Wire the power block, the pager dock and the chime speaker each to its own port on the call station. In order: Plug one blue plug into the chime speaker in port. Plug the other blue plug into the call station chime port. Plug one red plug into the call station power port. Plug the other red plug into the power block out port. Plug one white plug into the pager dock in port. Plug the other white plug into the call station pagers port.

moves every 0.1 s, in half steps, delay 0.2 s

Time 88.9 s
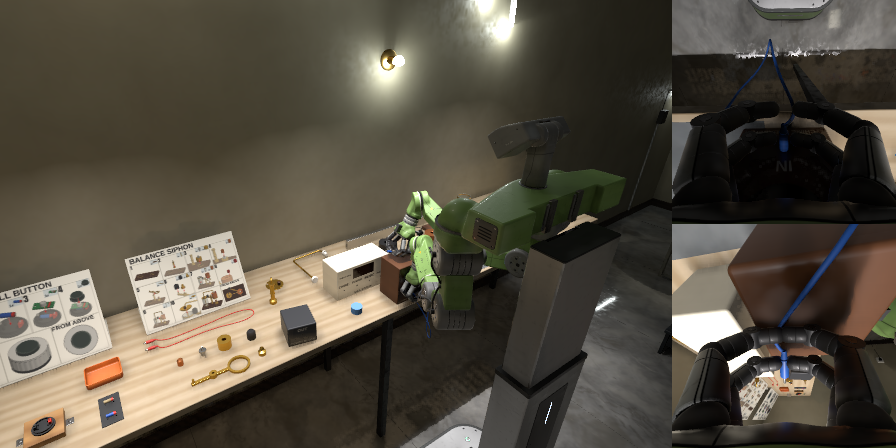C527 R559726621460590483543502410000t518494627i518504627m482510629r482490629e631696577 L580763595498600502413500450017t519518630i518485630m482483630r482517630e580703518

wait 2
R502532497
R502526497 L500494500
R502516497 L502484497
R504500495494502501500 L503468492
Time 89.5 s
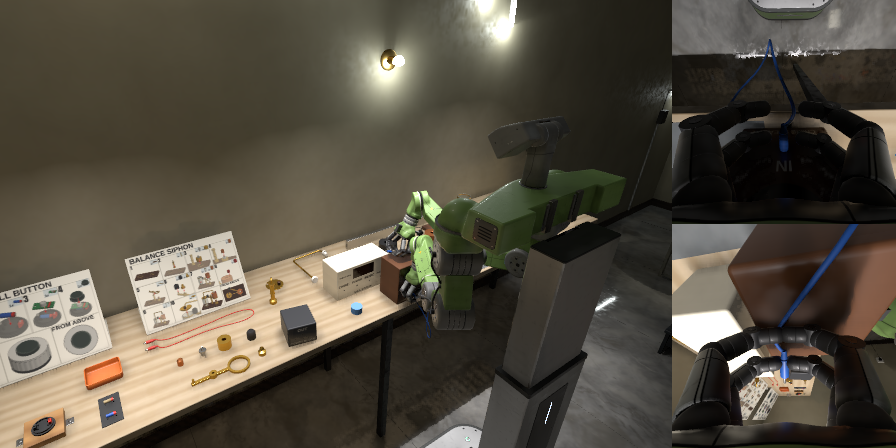C527 R559726621460590483543502410000t518494627i518504627m482510629r482490629e631696577 L580763595498600502413500450026t519521631i518479631m482479631r482521631e580703518

R505484496497506500500 L504452488
R509472494498520499500 L498430486503500502500
R513466492500534497500t500512492i500481486 L490414483508500506500
R517472490501550496500i500481486 L476398482517498510500
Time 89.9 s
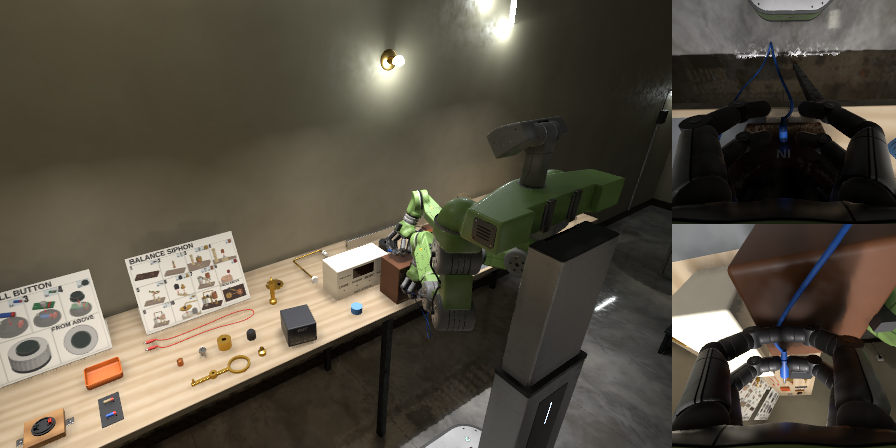C527 R560724621461590483540501408000t518494629i518503629m482510629r482490629e631696576 L580755594498600502413500450026t519521631i518479631m482479631r482521631e580700515

R520480490500560493500 L461390485522498514500
R520484490500566490500 L447392487524498515500
R519486492500566490500 L438402489522498514500
R518486493499566492500 L420428487514500511500
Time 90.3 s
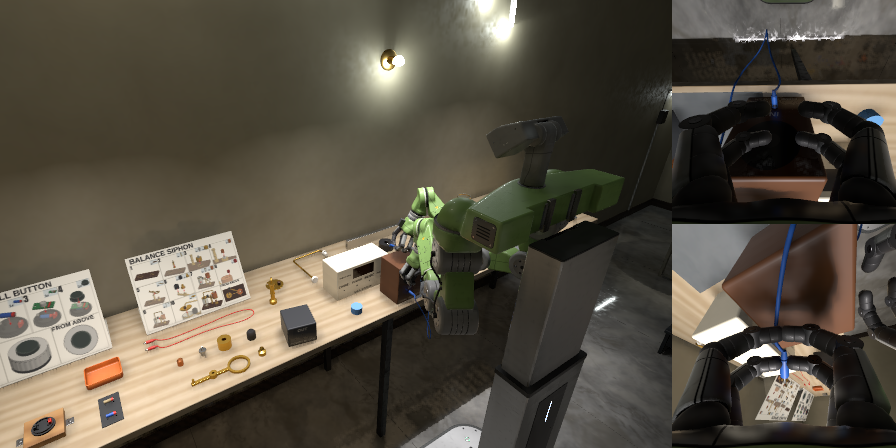C527 R564718620461592499502500400000t518494629i518503629m482510629r482490629e634699570 L574733592491598516414500449026t519521631i518479631m482479631r482521631e579695508

R518486493496566492500 L399458484510500507500
R518484496496568492500 L384482480505498504500
R519484494494566491500 L378496478500498500500
R518484493494564491500e494470488 L379502481496498499500e463512525
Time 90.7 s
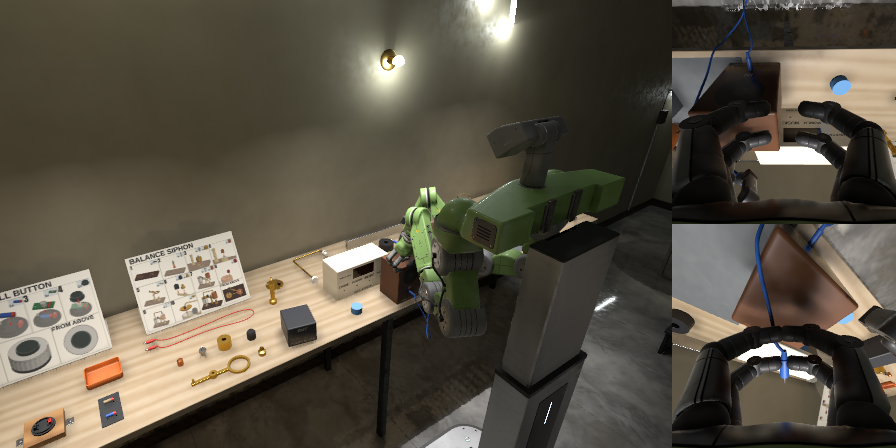C527 R567716619468594513460500408000t518494629i518503629m482510629r482490629e634700567 L559720590485595526414500449026t519521631i518479631m482479631r482521631e577694505

R516486495495560494500e494464491 L388502483494498498500e458512536
R514490495495544496500 L415500486494498498500e465500526
R510494497497528498500e498492499 L446500489e478492513
R507496498498514499500 L476498492
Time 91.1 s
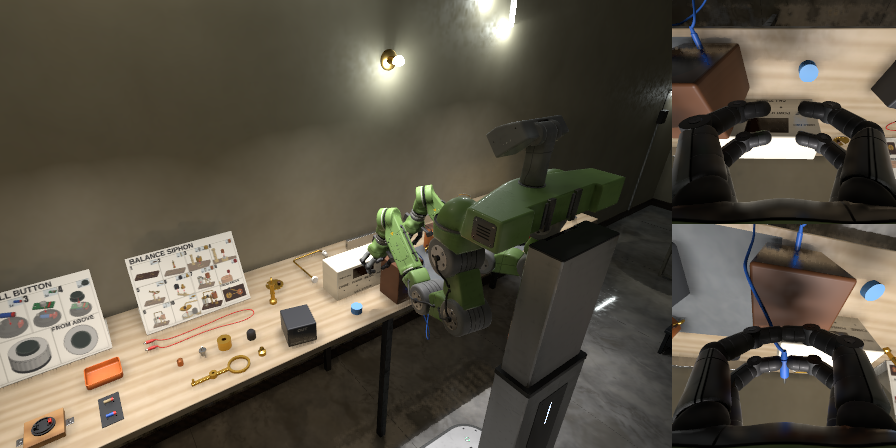C527 R571712619482596522423500437000t518494629i518503629m482510629r482490629e632695564 L533720586486596524414501448026t519521631i518479631m482479631r482521631e569696509

R505498496 L495498496499500502500
R504498498
hold
hold
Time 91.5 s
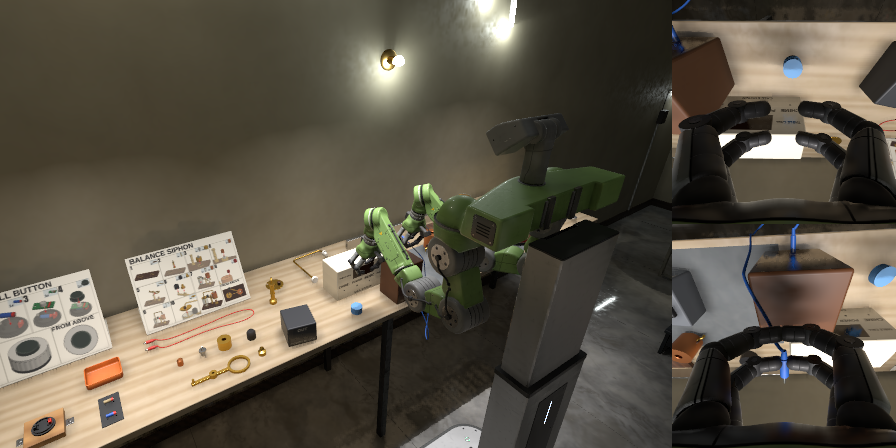C527 R572712619486596522415500448000t518494629i518503629m482510629r482490629e632693564 L525720585487597522415500448026t519521631i518479631m482479631r482521631e566695510

Re502484497
L502498497
R502498497500500500500
hold
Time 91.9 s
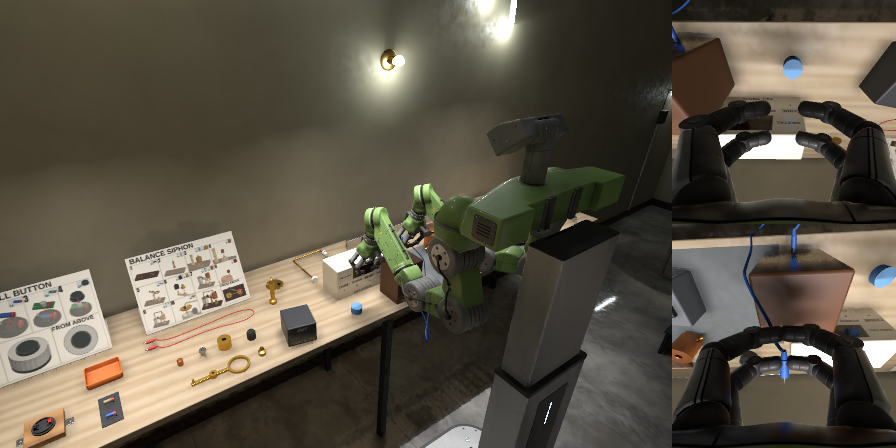C527 R572712619486597522415500447000t518494629i518503629m482510629r482490629e632692564 L526720585486597522415500448026t519521631i518479631m482479631r482521631e567694511

hold
hold
hold
hold
B501502500
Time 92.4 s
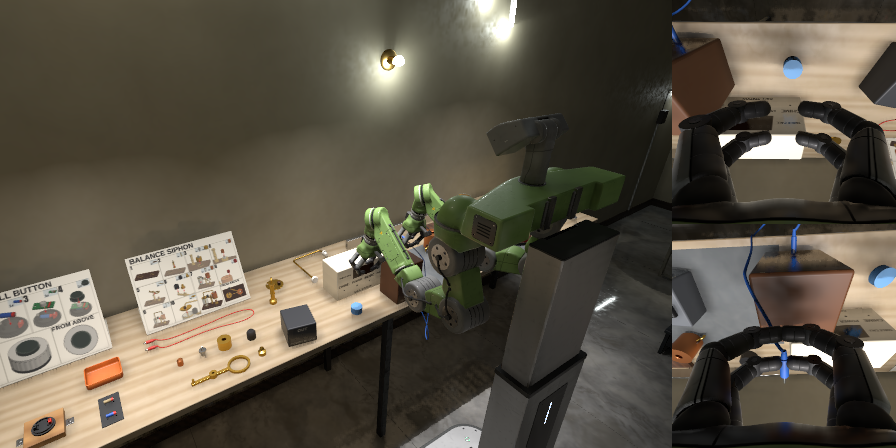C527 R573712619486597522415500447000t518494629i518503629m482510629r482490629e632692564 L526720585486597522415500448026t519521631i518479631m482479631r482521631e567694510

L502498497 B502504500
B502505500
B502506500
L500500497 B503508500
B504509500
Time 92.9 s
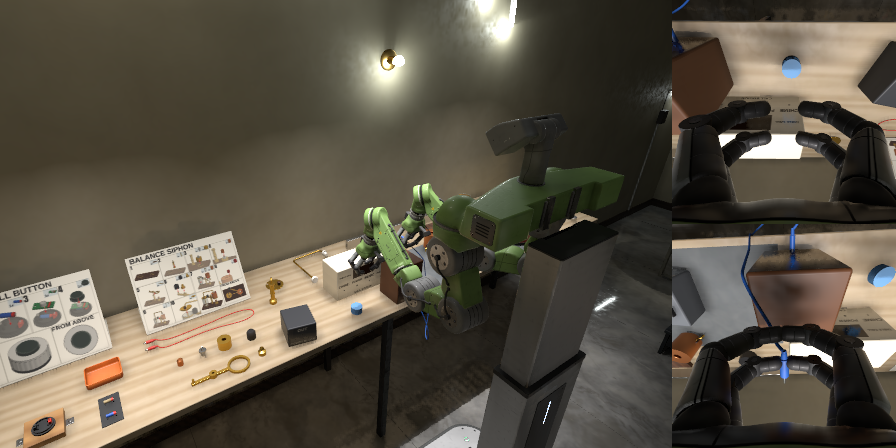C527 R571712619486597522415500447000t518494629i518503629m482510629r482490629e631692564 L525719584486597522415500448026t519521631i518479631m482479631r482521631e565694510

B504509500
B504509501
B504509501
B504510500
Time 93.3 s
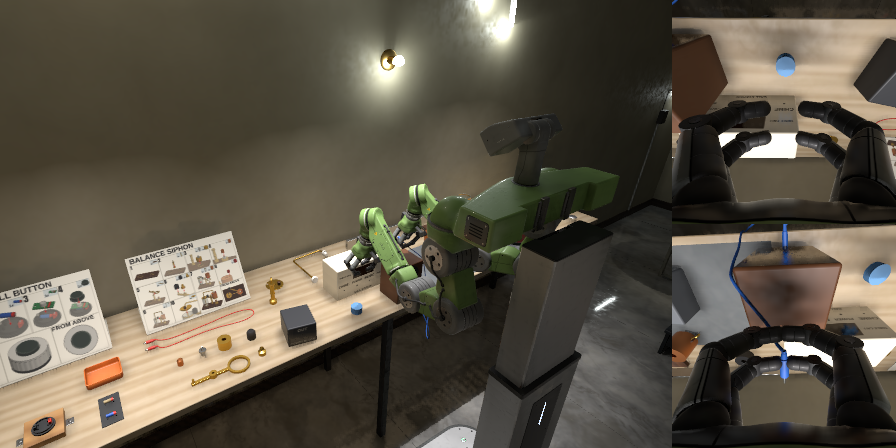C527 R567712618486597522415500447000t518494629i518503629m482510629r482490629e626692563 L520720583486597522415500448026t519521631i518479631m482479631r482521631e560695509

B504510500
B504509500
B503508500
B503507500
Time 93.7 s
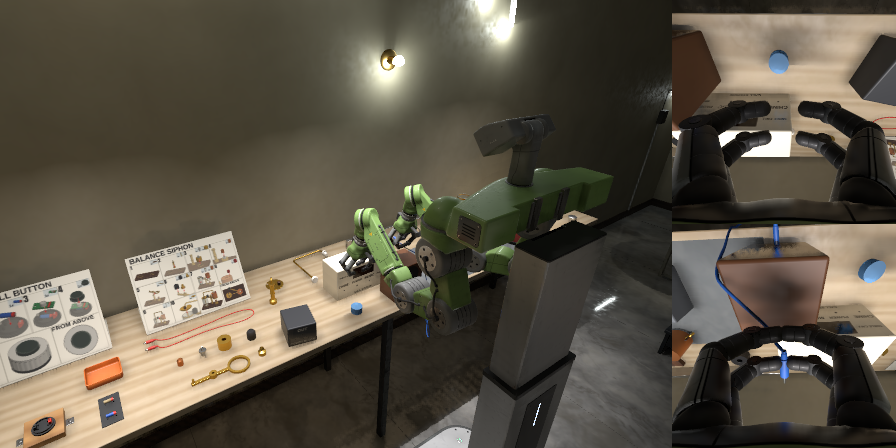C527 R563712617486597522415500447000t518494629i518503629m482510629r482490629e623692562 L516720583486597522415500448026t519521631i518479631m482479631r482521631e557695509

B502506500
B502504500
B501503500
hold
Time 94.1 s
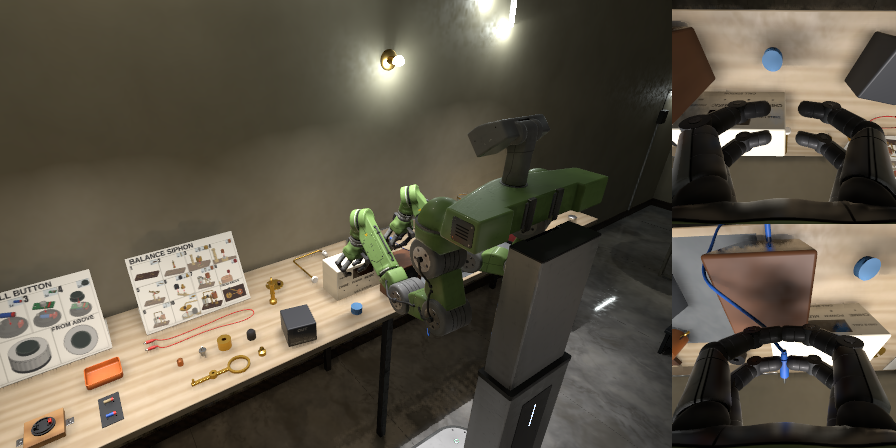C527 R559712616486597522415500447000t518494629i518503629m482510629r482490629e619692562 L513720582486597522415500448026t519521631i518479631m482479631r482521631e554695508

hold
B501501500
B502503501
B502505501
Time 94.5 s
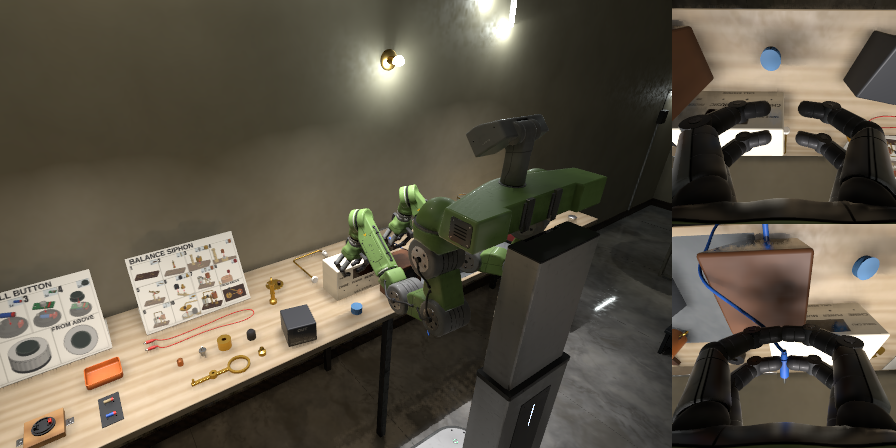C527 R559712616486597522415500447000t518494629i518503629m482510629r482490629e618692561 L512720582486597522415500448026t519521631i518479631m482479631r482521631e553695508

B502506500
B503507500
B504508500
B504509500
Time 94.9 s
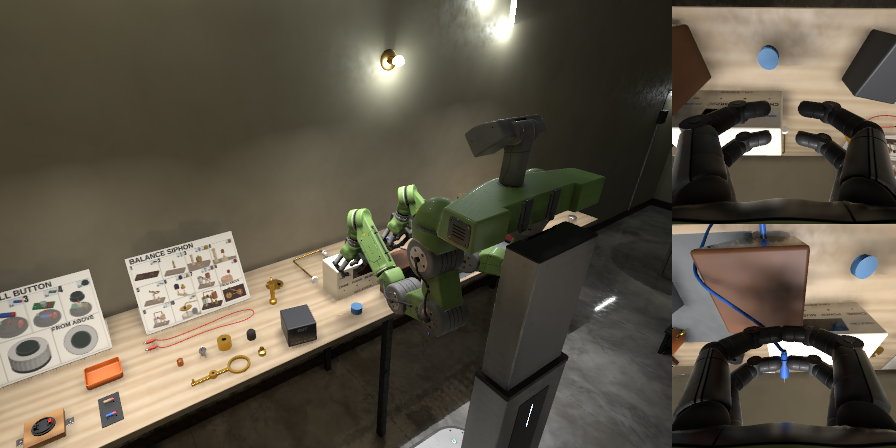C527 R557712616486597522415500447000t518494629i518503629m482510629r482490629e617692561 L510720582486597521415500448026t519521631i518479631m482479631r482521631e551695508

B504509500
B504510500
B504510500
B504509501
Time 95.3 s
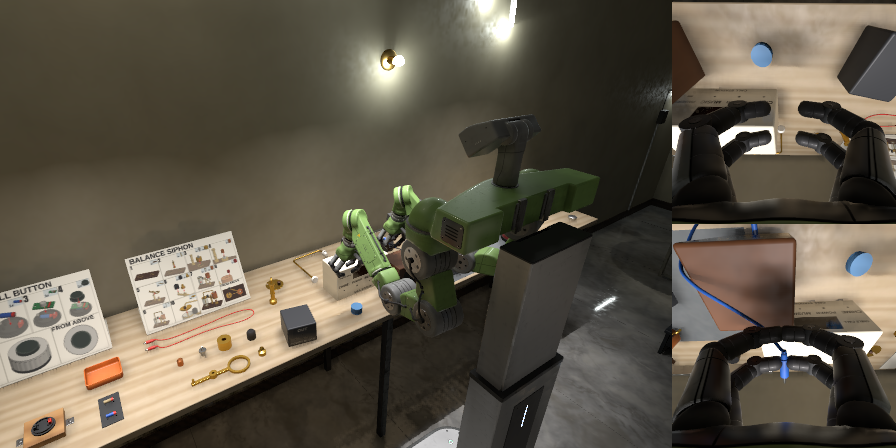C527 R552712615486597522415500447000t518494629i518503629m482510629r482490629e611692561 L506720581486597522415500447026t519521631i518479631m482479631r482521631e546695507

B503509501
B503508500
B503507500
B503506500
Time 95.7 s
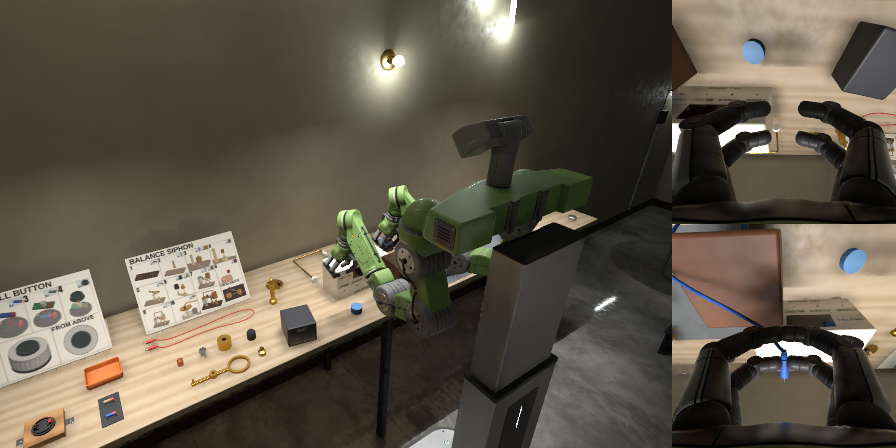C527 R548712615486597522415500447000t518494629i518503629m482510629r482490629e608692560 L502720580486597521415500447026t519521631i518479631m482479631r482521631e543695506

B502505500
B501504500
hold
B501501500
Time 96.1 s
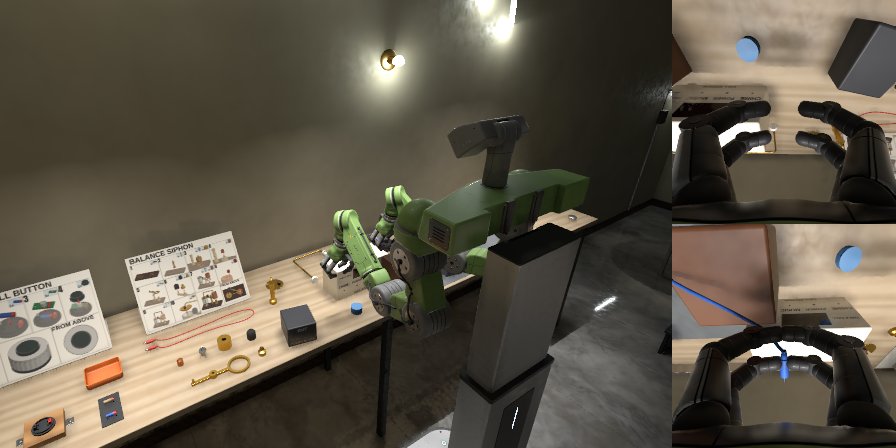C527 R545712614486597522415500447000t518494629i518503629m482510629r482490629e605692559 L499720580486597522415500447026t519521631i518479631m482479631r482521631e540695506

B501502500
B502504500
B503506500
B503508500
